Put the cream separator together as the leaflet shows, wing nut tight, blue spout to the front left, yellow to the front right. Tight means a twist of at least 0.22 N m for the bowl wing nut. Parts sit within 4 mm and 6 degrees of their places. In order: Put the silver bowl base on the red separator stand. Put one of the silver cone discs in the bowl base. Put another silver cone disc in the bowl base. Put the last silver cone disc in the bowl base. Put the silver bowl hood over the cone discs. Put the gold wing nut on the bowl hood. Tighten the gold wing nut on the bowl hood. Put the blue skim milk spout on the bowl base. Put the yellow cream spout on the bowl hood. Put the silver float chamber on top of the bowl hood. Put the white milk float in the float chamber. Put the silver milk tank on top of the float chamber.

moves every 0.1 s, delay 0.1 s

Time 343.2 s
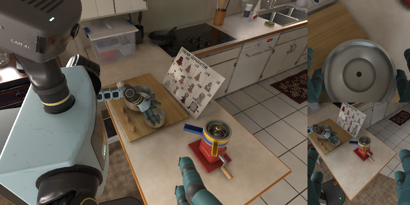C544 R525550268524553582597496475112t519434631i519566631m481566631r481434631e483589205 L505696433568573494491500400112t518571628i519429629m481438632r481564630e398642408

L500487500
L500477501
L499470500
L499470500
L499475500
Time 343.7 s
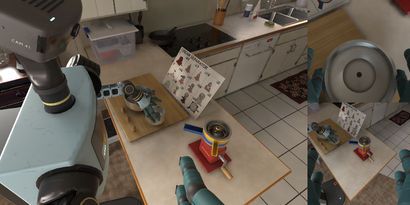C544 R525550268524553582597496475112t519434631i519566631m481566631r481434631e483589205 L506689433568573494492500400112t518571628i519429629m481438632r481565630e397641409

L499485500
hold
hold
L500499501
hold
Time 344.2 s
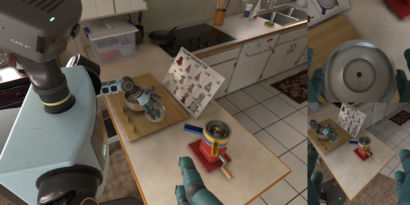C544 R525550268524553582597496475112t519434631i519566631m481566631r481434631e483589205 L506684433568573494491500400112t518571628i519429629m481438632r481565630e396640410

hold
L505492496500501500500
L512483490500502500500
L522471482500503500500
L530462476500504500500
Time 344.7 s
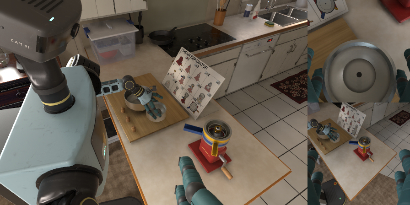C544 R525550268524553582597496475112t519434631i519566631m481566631r481434631e483589205 L508681431568573493490500400112t518571628i519429629m481438632r481565630e397640411

L536455472500505500500
L538452471500505499500
L540451469499505499500
L541452468499505499500
L542454467499505499500
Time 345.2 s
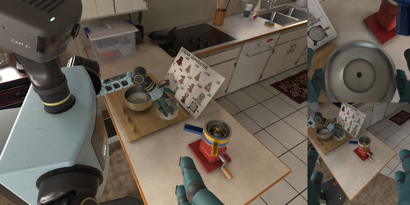C544 R525550268524553581597496474112t519434631i519566631m481566631r481434631e483589205 L524662419568573489484500401112t518571628i519429629m481438632r481565630e411645419

L543457466500506499500
L545460464500506499500
L547464462500506499500
L549469461499506499500
L551475459499506498500
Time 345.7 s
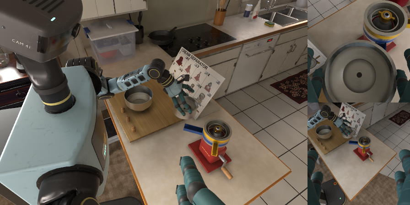C544 R525550268524553581597496474112t519434631i519566631m481566631r481434631e483589205 L543646404567573484477500403112t518571628i519429629m481438632r481565630e439646428

L553483457499506498500
L553490456499506498500
L553495457499506498500
L550499459500506499500
L540503466500505499500
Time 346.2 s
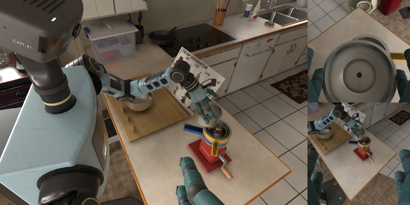C544 R525550268524553581597496474112t519434631i519566631m481566631r481434631e483589205 L566641387566572478469500405112t518571628i519429629m481438632r481565630e466643422

L528506476
L515505486499502498500
hold
L500501498499501499500
hold
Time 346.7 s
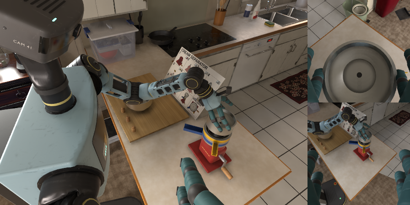C544 R525550268524553582597496474112t519434631i519566631m481566631r481434631e483589205 L575642378566571476466500406112t518571628i519429629m481438632r481565630e477641415

hold
hold
L498504501499500498500
L497509501499501496500
L497513502
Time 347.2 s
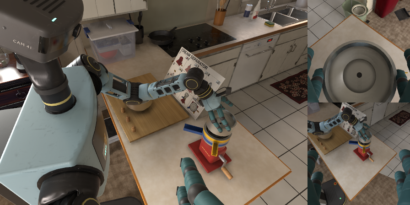C544 R525550268524553582597496475112t519434631i519566631m481566631r481434631e483589205 L575643378566571475465500406112t518571628i519429629m481438632r481565630e476642414

L498514501
L498513501
L499512501
L499508501
L499504501
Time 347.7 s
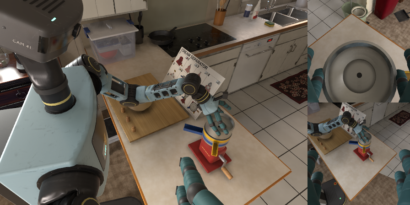C544 R525550268524553582597496475112t519434631i519566631m481566631r481434631e483589205 L575649378568569474464500407112t518571628i519429629m481438632r481565630e472644414

hold
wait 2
Lm500495499r500506498
Lm500491497r500511495
Lm500490496r500513494
Lm500489495r500511495
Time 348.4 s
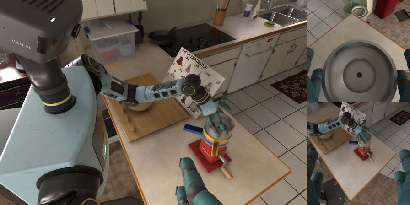C544 R525550268524553582597496475112t519434631i519566631m481566631r481434631e483589205 L575650378568569475464501407112t518571628i519429629m481435631r481569629e472644414

Lm500493497r500503499
Lm500497499r500498502
Lm500500501r500496503
hold
hold
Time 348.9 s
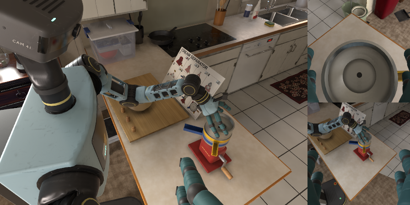C544 R525550268524553582597496475112t519434631i519566631m481566631r481434631e483589205 L575650378568569474464500407112t518571628i519429629m481425627r481575626e472645414

Lm500501500
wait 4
L498499501
hold
hold
L497489502
L495479504500499500500
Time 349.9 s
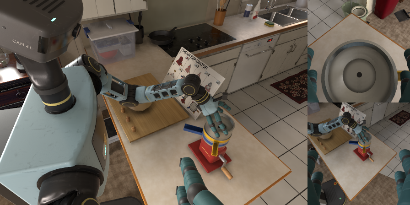C544 R525550268524553582597496475112t519434631i519566631m481566631r481434631e483589205 L575649378568569474464500407112t518571628i519429629m481427628r481574628e472645414

L486473515500496500500
L474473527500492500500e488497517
L463482539500488500500e474501523
L455490546500486501500
L452497550500486501500
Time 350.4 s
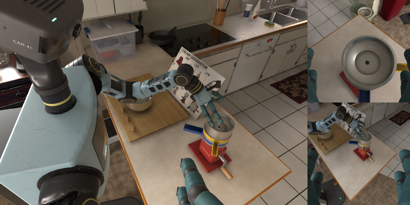C544 R525550268524553582597496475112t519434631i519566631m481566631r481434631e483589205 L567640387570569481473501404112t518571628i519429629m481427628r481574628e469644419

L451499551500485501500
L451500551500485501500
L451500551500485501500
L452500552500485502500
L453500553501485502500
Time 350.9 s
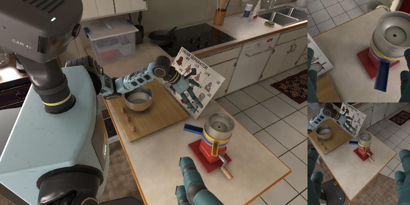C544 R525550268524553582597496475112t519434631i519566631m481566631r481434631e483589205 L547640409572569495494499400112t518571628i519429629m481427628r481574628e449645428

L458501556501484502500
L462501560501484501500
L464503561500485501500
L463504561500485501500
L459506558500485501500
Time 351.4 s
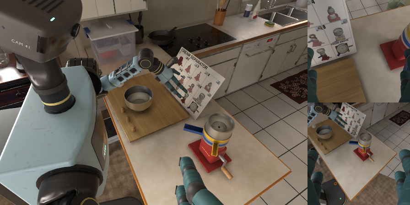C544 R525550268524553582597496475112t519434631i519566631m481566631r481434631e483589205 L531640433571570510515499401112t518571628i519429629m481427628r481574628e430645428

L456508555501484501500
L452510552501484502500e466501481
L449512549501484502500e467501478
L446515545501484502500e467502474
L444518541500484501500e469503469
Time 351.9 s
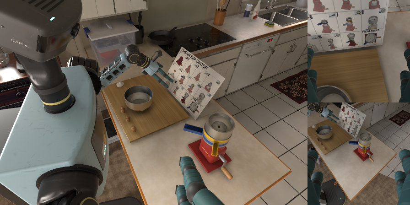C544 R525550268524553582597496475112t519434631i519566631m481566631r481434631e483589205 L513644455566571525535499406112t518571628i519429629m481427628r481574628e417646421

L443521538500484501500
L443523537500483501500
L446525540500483501500
L450527543500484501500
L453529546500484502500
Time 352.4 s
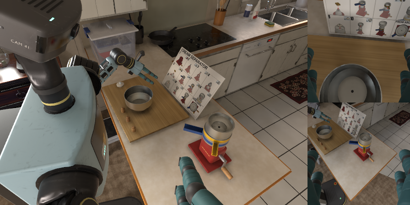C544 R525550268524553582597496475112t519434631i519566631m481566631r481434631e483589205 L488653473558571539557499418112t518571628i519429629m481427628r481574628e405647406

L455530547500484501500
L455530547500484501500e497500494
L455530547500484501500e498499498
L455530547500484501500
L455530547500484501500
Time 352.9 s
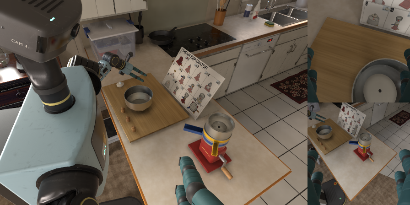C544 R525550268524553582597496475112t519434631i519566631m481566631r481434631e483589205 L472664491549572549572499430112t518571628i519429629m481427628r481574628e403647404

L455530547500484501500
L456531547500484501500
L456531546500484501500
L456531546500484501500
L457531544500484501500e509497519
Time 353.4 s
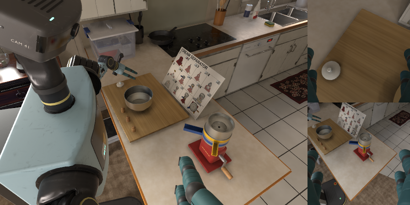C544 R525550268524553582597496475112t519434631i519566631m481566631r481434631e483589205 L454677510537573558585499448112t518571628i519429629m481427628r481574628e406648407

L461532540500485502500
L471531529500487501500
L482528518501490501500
L491519508501493501500
hold
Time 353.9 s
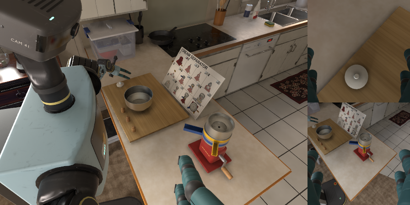C544 R525550269524553582597496475112t519434631i519566631m481566631r481434631e483589205 L441689524525573563593499463112t518571628i519429629m481427628r481574628e410647415

hold
hold
hold
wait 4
L500501499
hold
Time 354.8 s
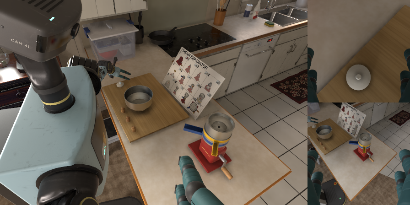C544 R525550268524553581597496475112t519434631i519566631m481566631r481434631e483589205 L441691524523573564594500466112t518571628i519429629m481427628r481574628e412647414

hold
hold
L499506500t500495503i500507502m500512503r500488503
L500513500t500489503i500513502m500518503r500482503
L500521500t500488502i500512502m500515502r500485502
L500525500t500488501i500513501m500512501r500487501
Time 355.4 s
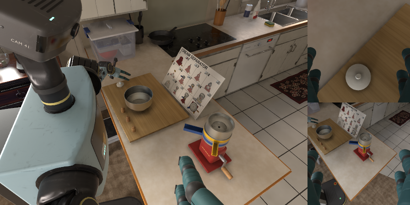C544 R525550268524553581597496475112t519434631i519566631m481566631r481434631e483589205 L441694524523573564594500466111t518564631i519437630m481439631r481562631e413648414

L500524500t500488500i500513500m500513500r500487500
L500520499t500488500i500513500m500513500r500487500
L500512499t500488500i500512500m500512500r500488500
Lt500488500i500513500m500512500r500487500
Lt500488500i500513500m500512500r500487500
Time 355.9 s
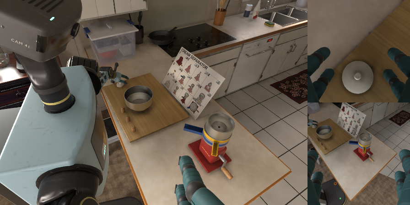C544 R525550268524553581597496475112t519434631i519566631m481566631r481434631e483589205 L441702524523573564594500466078t518547631i519453631m481455631r481546631e415649415

Lt500488500i500512500m500512500r500488500
L499500500t500488500i500512500m500512500r500488500
Lt500497500i500505500m500505500r500495500
Lt500488498i500519496m500519496r500481496
Lt500496499i500505499m500505499r500495499
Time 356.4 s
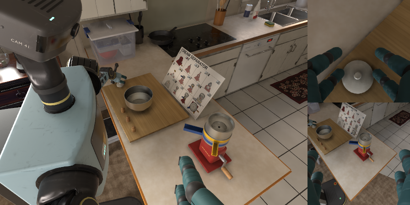C544 R525550268524553581597496475112t519434631i519566631m481566631r481434631e483589205 L441702524523573564594500466045t519530631i519469631m481470631r481529631e415649415

Lt500486496i500519494m500520494r500481494
L499500499t500501501i500496502m500495502r500505502
L498500497m500494502
L497500497i500491503r500510503
hold
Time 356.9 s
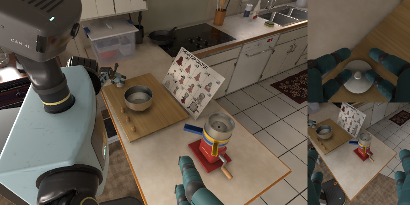C544 R525550268524553581597496475112t519434631i519566631m481566631r481434631e483589205 L441702524523573564594500466032t519525631i519477631m481477631r481523631e414649414

hold
hold
hold
Lm500506502r500494502
Lm500514497r500486497
Lm500515496r500486496
